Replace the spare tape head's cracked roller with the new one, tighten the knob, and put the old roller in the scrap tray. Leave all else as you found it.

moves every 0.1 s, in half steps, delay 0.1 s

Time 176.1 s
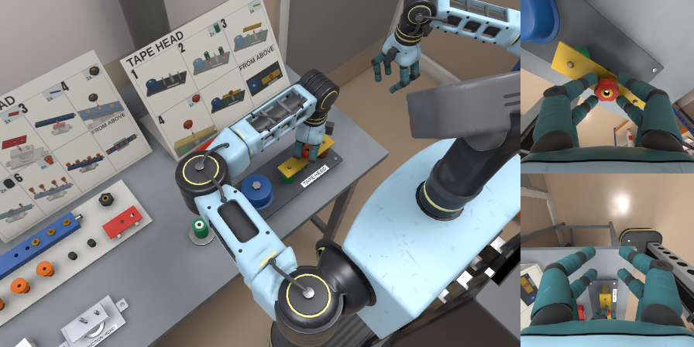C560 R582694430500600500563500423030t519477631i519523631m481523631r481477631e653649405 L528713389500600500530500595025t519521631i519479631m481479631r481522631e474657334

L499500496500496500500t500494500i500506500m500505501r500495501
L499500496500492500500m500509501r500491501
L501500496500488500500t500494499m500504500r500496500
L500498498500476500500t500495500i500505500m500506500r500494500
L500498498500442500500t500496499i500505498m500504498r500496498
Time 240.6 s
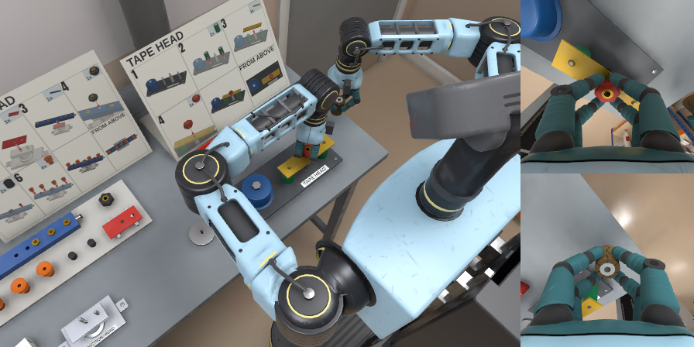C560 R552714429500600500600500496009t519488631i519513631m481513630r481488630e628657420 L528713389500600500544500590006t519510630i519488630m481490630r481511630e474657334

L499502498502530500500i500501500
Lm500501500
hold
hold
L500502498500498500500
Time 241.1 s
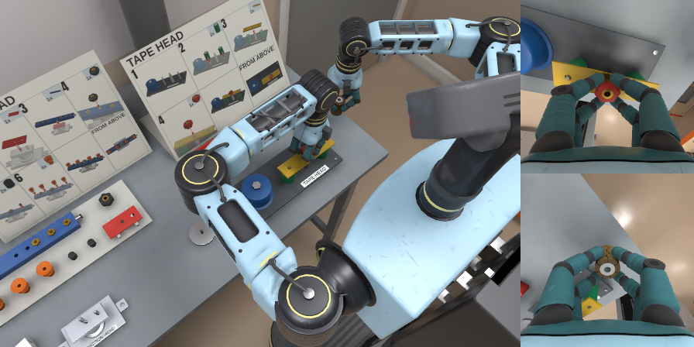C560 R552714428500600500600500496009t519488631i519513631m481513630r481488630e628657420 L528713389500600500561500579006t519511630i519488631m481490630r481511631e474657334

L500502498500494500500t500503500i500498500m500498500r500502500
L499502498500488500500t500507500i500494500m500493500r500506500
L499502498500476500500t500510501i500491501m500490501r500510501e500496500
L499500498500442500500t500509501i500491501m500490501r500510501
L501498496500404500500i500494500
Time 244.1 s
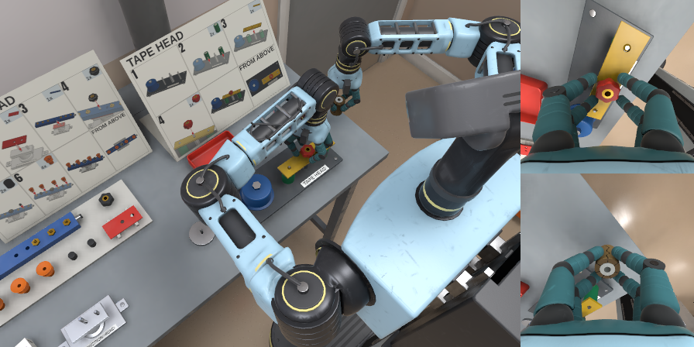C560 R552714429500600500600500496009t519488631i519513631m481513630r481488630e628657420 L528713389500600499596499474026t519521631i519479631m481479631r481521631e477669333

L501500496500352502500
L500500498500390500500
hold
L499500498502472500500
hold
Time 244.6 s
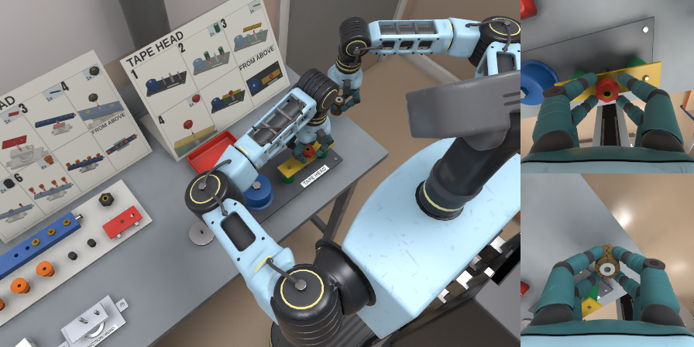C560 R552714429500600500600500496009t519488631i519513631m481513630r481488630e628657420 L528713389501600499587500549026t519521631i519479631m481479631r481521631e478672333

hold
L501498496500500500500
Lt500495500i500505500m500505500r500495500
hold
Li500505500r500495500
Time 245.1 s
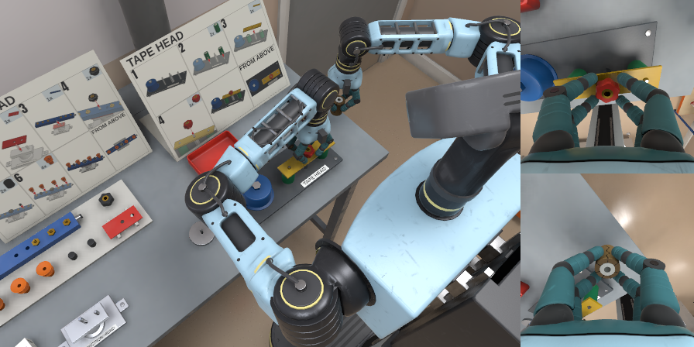C560 R552714429500600500600500496009t519488631i519513631m481513630r481488630e628657420 L528713389500600500586500551020t519518631i519481631m481482631r481519631e478672333

Lt500495500i500505500m500505500r500495500
Lt500495500i500505500m500505500r500495500
Lt500498499i500504499m500504499r500496499
Lt500494497i500510496m500511496r500490496
Ri499491497m499491497r499509497 L499500498t499489495i500517492m500517492r500484492
L499500498500508500500t499490496i500515493m500515493r500486494
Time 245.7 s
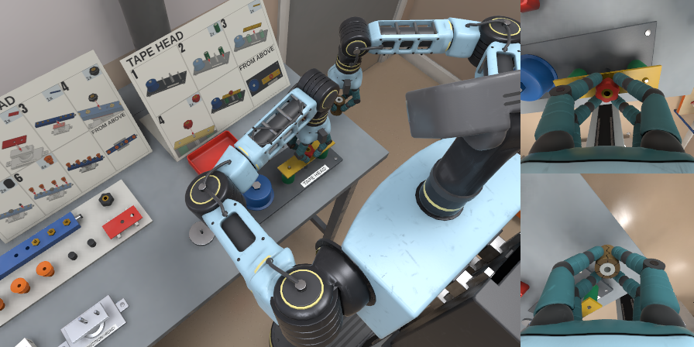C560 R552714429500600500600500496009t519488631i519513631m481513630r481488630e628657420 L528713389500600500586500551012t519515631i519487631m481485631r481513631e478672333

L499498498500548500500t499493497i500510495m500511495r500490495
L499498498500594500500i500510496r500491496e493480503
L499498498502630500500
L499498498502648500500t500492497i500511495m500512495r500489495
L500498498500656498500t500491497i500513495m500514494r500487495
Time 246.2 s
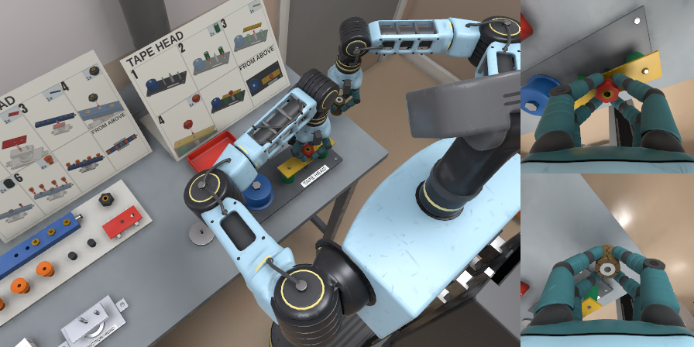C560 R552714429500600500600500496009t519488631i519514631m481513631r481488631e628657420 L528713389500600500600500506011t519514630i519487630m481486630r481513630e477670333

L500498498500658500500t500490496i500515493m500516493r500485493
L500498498500660500500t500489496e493476503
L500498498500660500500i500515493m500516493r500485493
L501498496500660498500t499490496i500516493r500484493
L501496496500660498500
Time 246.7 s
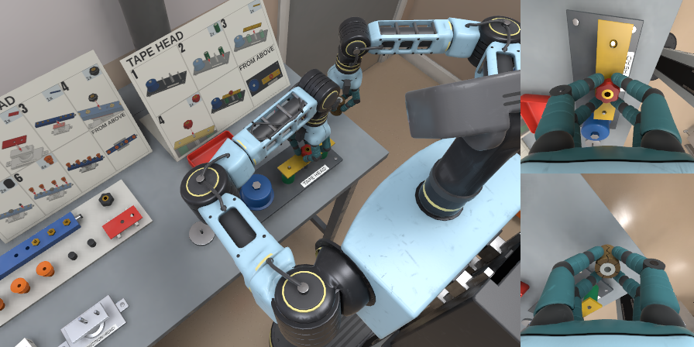C560 R551714429500600500600500496009t519488631i519514631m481513631r481488631e628657420 L528713389499600500554500416005t520510629i519489629m481490629r481511629e476666334

L501496496500660498500e494478501
L501496496500660500500
L501496496500660500500
L499496496500658500500
L499496496500658500500
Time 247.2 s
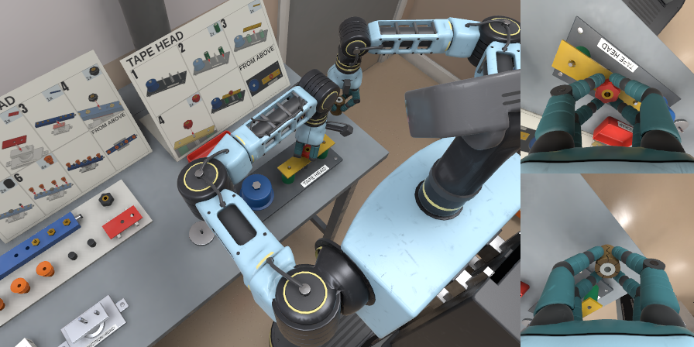C560 R551714429500600500600500496009t519488631i519514631m481513631r481488631e628657420 L528713389500600500453500412005t519510629i519489630m481490629r481511629e475662334

L499496496500660500500
L499496496500660500500e498482501
L499496496500660500500
L499496496500660500500
L499496496500660500500
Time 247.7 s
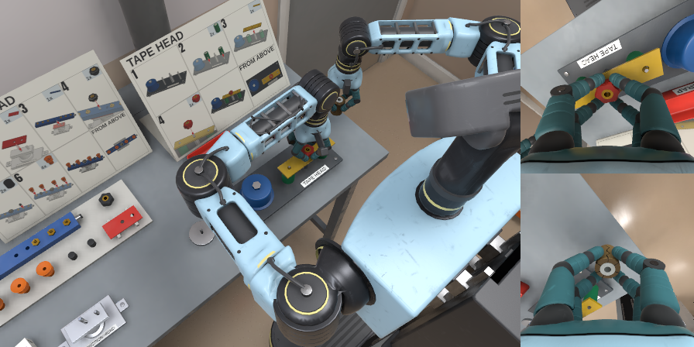C560 R552714429500600500600500496009t519488631i519514631m481513631r481488631e628657420 L528713389500600500400500498005t519510629i519489630m481490629r481510629e475660334

L499496496500660500500
Ri499490496m499490496r499509496 L499496496500660500500
L499496496500660500500e500484502
L499496496500658500500
L499496498500658498500
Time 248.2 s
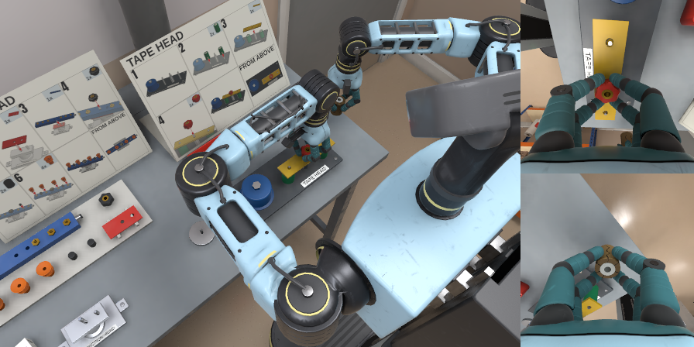C560 R552714429500600500600500496009t519488631i519514631m481513631r481488631e628657420 L528713389500600500450500587004t519510629i519489630m481490629r481511629e474658334

L499496498500658498500
L499496498502660499500
L499496498502652500500e501490502
L499496498502614500500
hold
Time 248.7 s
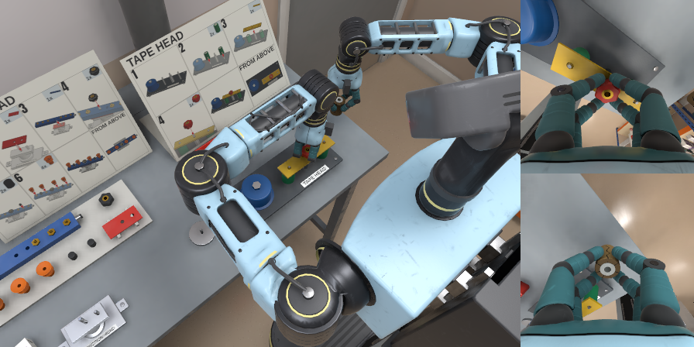C560 R552714428500600500600500496009t519488631i519514631m481513631r481488631e628657420 L528713389500600500550500587004t519510629i519489630m481490629r481511630e474656334

hold
hold
hold
hold
L499496498500498500500i500514493r500486493
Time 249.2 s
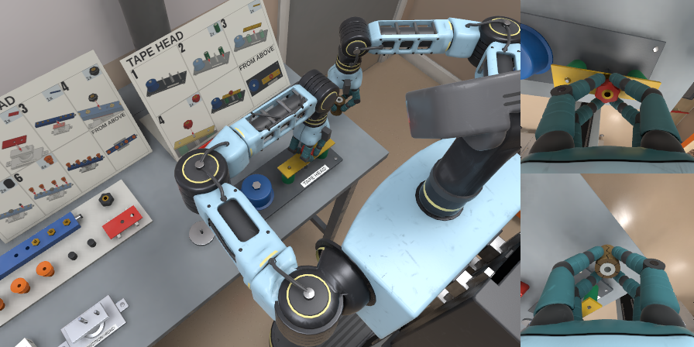C560 R552714429500600500600500496009t519488631i519514631m481513631r481488631e628657420 L528713389500600500566500575004t519510629i519489630m481490629r481511630e474656334

L500496498500494500500t499498499i500508496m500507497r500492496
L500496498500488500500t499505501i500498500m500497500r500502500
L500496498500476500500t499510502i500490501m500490502r500509501
L500496498500440500500t499510502i500489502m500489502r500511502
L499498496500402500500t500510502i500489502m500490502r500511502
L499500496500370500500t500504501i500495501m500494501r500505501e500502500
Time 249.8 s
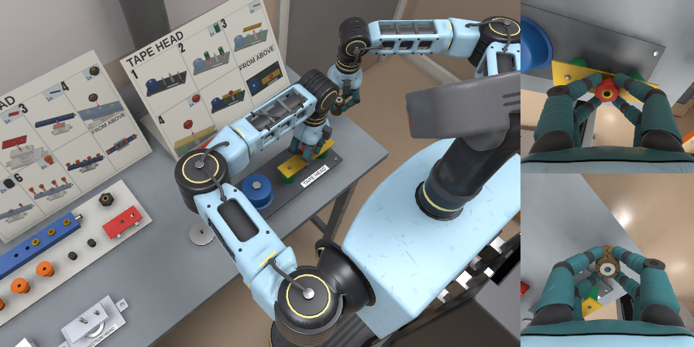C560 R552714429500600500600500496009t519488631i519514631m481513631r481488631e628657420 L528713389500600500551500586022t518520631i519481631m481481631r481518631e474657334

L499500496500354500500t500501500i500499500m500498500
L501500496500348500500t500499500m500501500r500499500
L501500496500344500500
L500498498500344500500t500499500
L500498498500342500500
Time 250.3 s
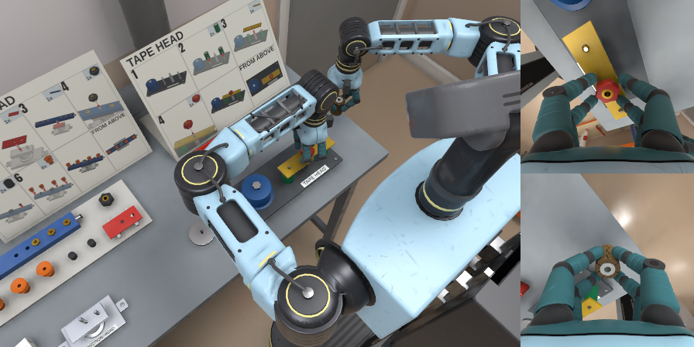C560 R552714429500600500600500496009t519488631i519514631m481513631r481488631e628657420 L528713389500600500458500591027t518522631i519479631m481479631r481521631e474658334

L500498498500342500500e505508503
L499500496498342500500
L499500496500344500500
L499500498500344500500
L500498498500344500500e504510501
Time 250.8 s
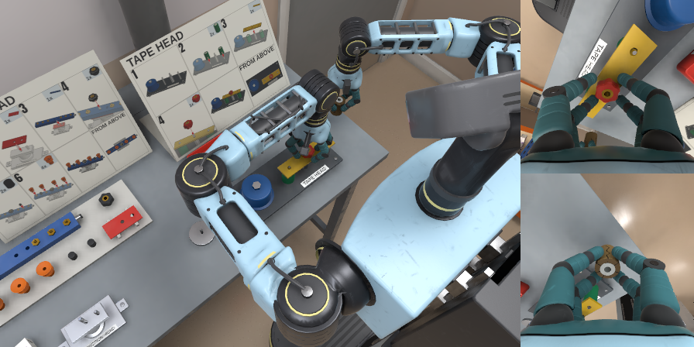C560 R552714429500600500600500496009t519488631i519514631m481513631r481488631e628657420 L528713389500600500400500508026t518521631i519479631m481479631r481521631e475660334

L500498498500342500500
L501498496500342500500
L499500496500342500500
L499500498500342500500e504512501
L499500498500344500500
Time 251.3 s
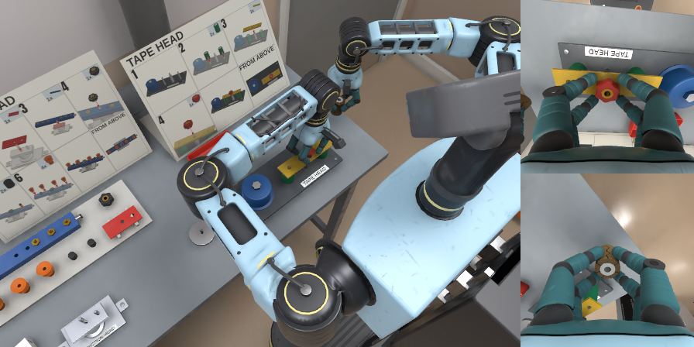C560 R552714429500600500600500496009t519488631i519514631m481513631r481488631e628657420 L528713389499600500443500418026t518521631i519479631m481479631r481521631e475663334

L499498498500344500500
L501498496500344500500
L501498496500342500500e504516499
L501498496500342500500
L499498498500342500500
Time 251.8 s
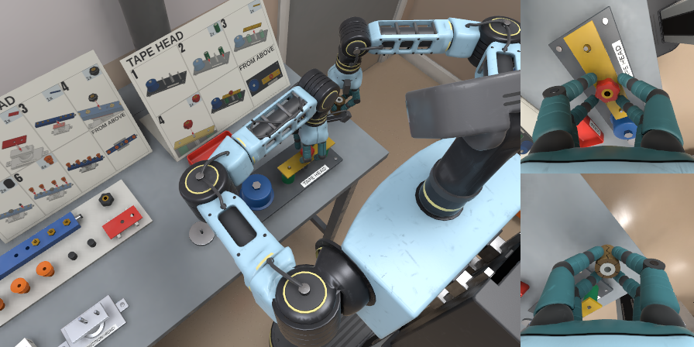C560 R552714429500600500600500496009t519488631i519514631m481513631r481488631e628657420 L528713389500600499543499410026t518521631i519479631m481479631r481521631e476666334

L499500498500342500500
L499500498500342500500e505520497
L501500496500352502500
L501498496500390502500
Ri499490497m499490496r499508497 L501498496
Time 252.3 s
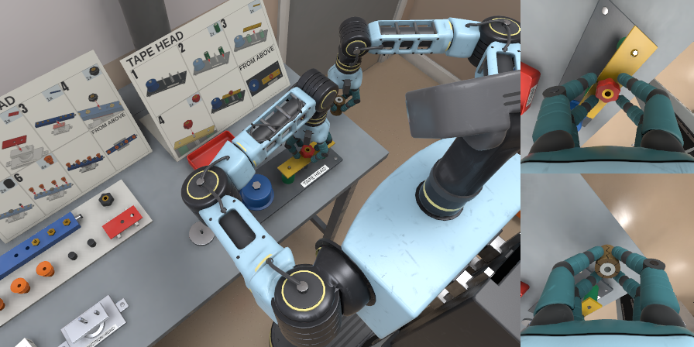C560 R552714429500600500600500496009t519488631i519514631m481513631r481488631e628657420 L528713389501600499600499491026t518521631i519479631m481479631r481521631e477669333

L501500496502472500500
L500500498
Ri499490496m499490496r499509497
hold
Lt500494500i500505500m500506500r500494500
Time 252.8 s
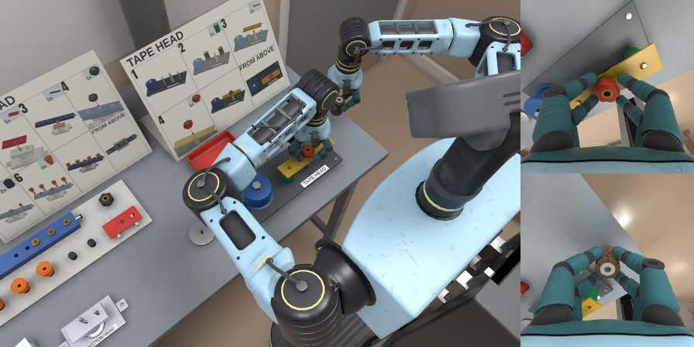C560 R552714429500600500600500496009t519488631i519514631m481513631r481488631e628657420 L528713389500600500599500510026t518521631i519479631m481479631r481521631e477670333

L499498496500504500500
L499498496500506500500t500494500i500505500m500506500r500494500
L499498496500512500500t500495500i500505500m500505500r500495500
L500500498500522500500t500499499i500501499m500502499r500498499
L500500498500558500500t500495498i500507497m500507497r500493497
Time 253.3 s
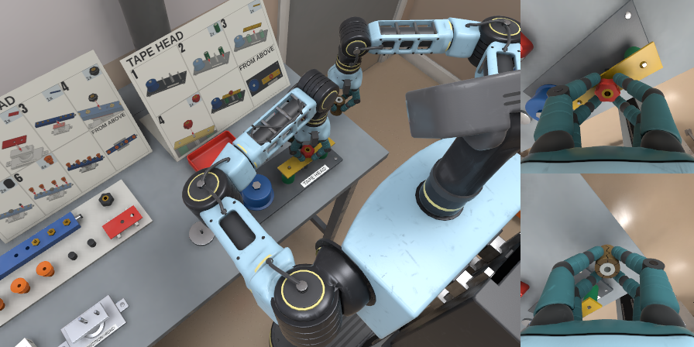C560 R552714429500600500600500496009t519488631i519513631m481513631r481487631e628657420 L528713389500600500600500506013t518514631i519485631m481486631r481514631e477670333

L500500498500598500500t500492497i500512496m500512495r500488495
L499498496500630500500e493478503
L499498498500646500500t500493497i500511496m500512495r500488495
L499498498500652500500t500492497i500511495m500513495r500487495
Rt500506498i499491496m499490496r499509496 L499498498500656498500i500512495
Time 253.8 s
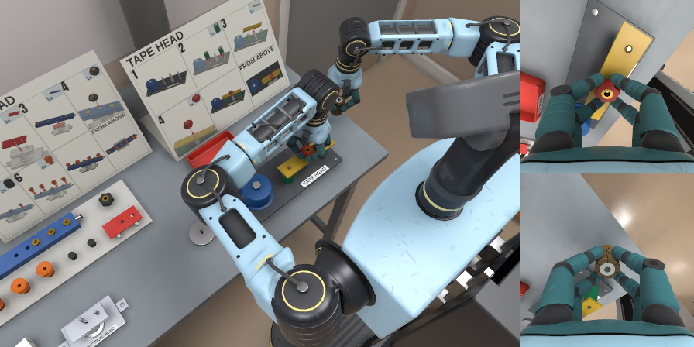C560 R552714429500600500600500496009t519488631i519513631m481513631r481487631e628657420 L528713389500600499580500441005t519511630i519489630m481490630r481511630e476667333

Ri499491496m499490496r499509496 L501498496500658498500i500512495m500513494r500487494
Ri499490496m499490496r499509496 L501498496500658498500i500511496m500511495r500488495e497480503
L501498496500658500500t499495498i500509496m500510496r500490496
L501498496500658500500t499496499i500507497m500508497r500491497
L501498496500656500500t499497499i500506497m500507497r500492497
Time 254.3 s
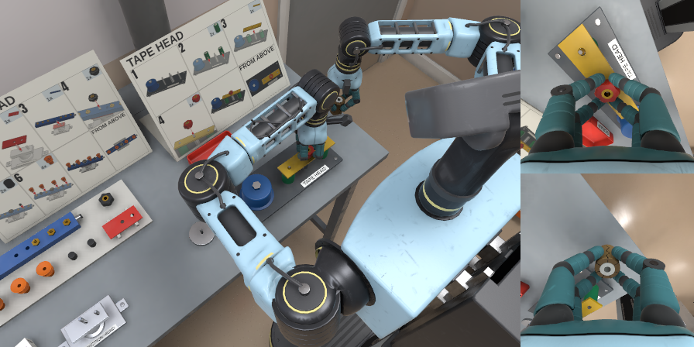C560 R551714429500600500600500496009t520488631i519514631m481513631r481488631e628657420 L528713389500600500489500401004t519509630i519489630m481490630r481510630e475663334

L499498496500656500500i500505498m500506497r500493497
L499498496500658500500t500498499i500504498m500505498r500495498e498484501
L499498496500658500500i500503499m500504498
L500498498500658500500t500499500r500496499
L501498496500658500500
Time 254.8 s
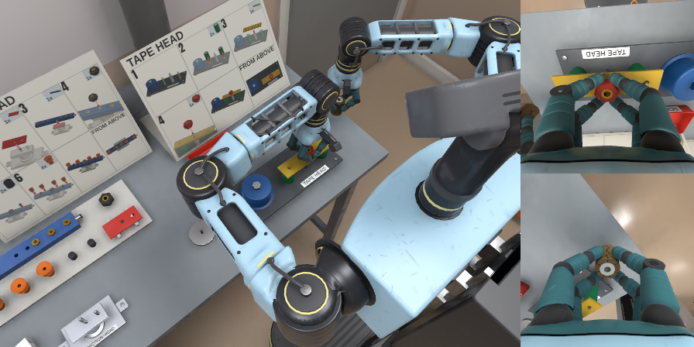C560 R552714429500600500600500496009t520488631i519514631m481513631r481488631e628657420 L528713389499600500408500460005t519510630i519488630m481489630r481511630e475661334

L501498496500658500500t499499499e500486502
L499498496500658498500
L499498496500656498500t499499499i500503499m500503499r500496498
L499498496500656500500i500504499m500504499r500495498
L499498496500658500500t500496499i500507498m500507498r500492497
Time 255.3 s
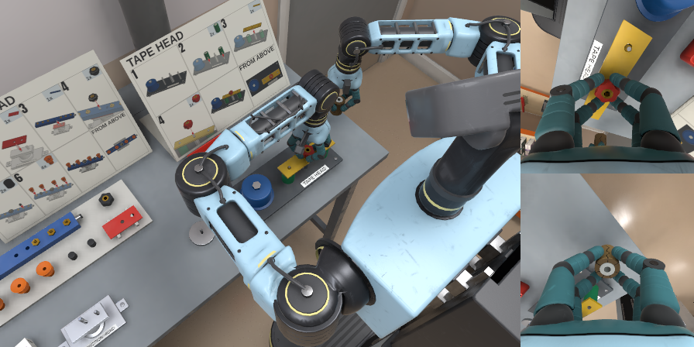C560 R552714429500600500600500496009t520488631i519514631m481513631r481488631e628657420 L528713389500600500420500560006t519511630i519488630m481489630r481511630e474659334

L499498496500658500500t500495498i500508497m500509496r500491496e503486505
L499498498500658500500
L499498498502658500500t499496499i500506497m500507497r500492497
L499498498502658499500t499497499i500505498m500506498r500494497
L499498498502650499500t499498499i500504498m500505498r500494498
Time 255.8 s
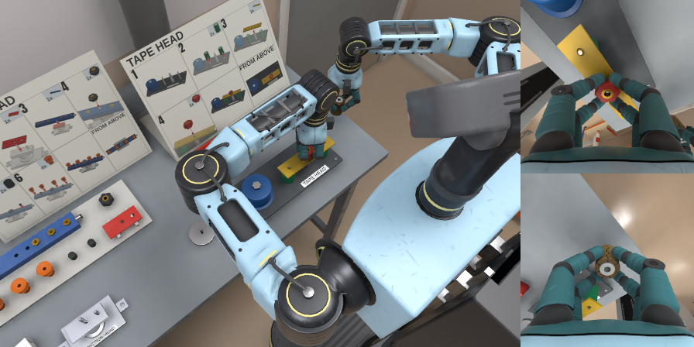C560 R552714429500600500600500496009t520488631i519514631m481513631r481488631e628657420 L528713389500600500512500599005t519510630i519489630m481490630r481511630e474657334

L499498498500610500500r500495498
L499498498500564500500t500498499i500503498m500504498
hold
hold
Lt499497499i500506498m500507497r500493497
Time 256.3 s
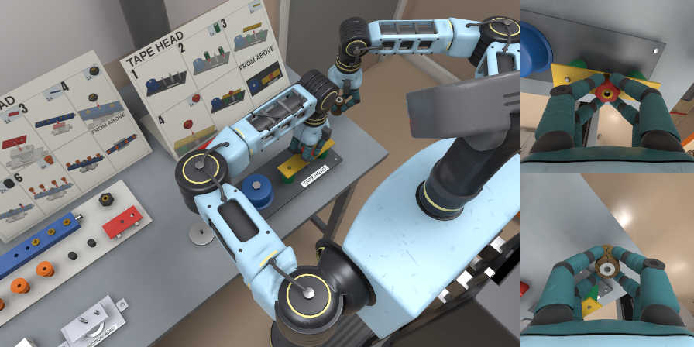C560 R552714429500600500600500496009t520488631i519514631m481513631r481488631e628657420 L528714389500600499565500576005t519510630i519489630m481490630r481511630e474657334

Lt499496499i500507498m500508497r500492497
hold
L501498496500498500500t500500499i500503499m500503498r500496498
L500498498500494500500t500506500i500495500m500495500r500504500
L500498498500488500500t500510501i500490501m500490501r500510501
